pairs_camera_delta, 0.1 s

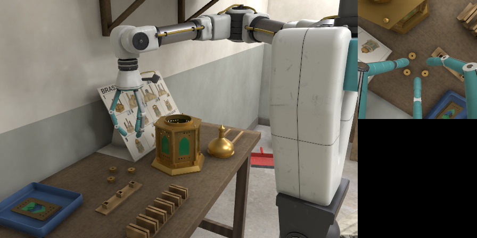R -148 42 939, 2 94 33, -32 32 -89, 39, tips 0 -25 199, 23 13 199, -22 13 200. Base. Camera 511, -1 -94 -33

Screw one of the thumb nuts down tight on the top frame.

position x=-39 y=+59 z=-3 rotation rx=-0.2 ry=-17.2 rz=-5.3 grip=-15 thumb thumb_x=+0 thumb_y=+4 thumb_z=-1 index index_x=-6 index_y=-3 index_z=-1 middle middle_x=+5 middle_y=-3 middle_z=-1 | base forward=+0 left=+0 turn_left=+0.0
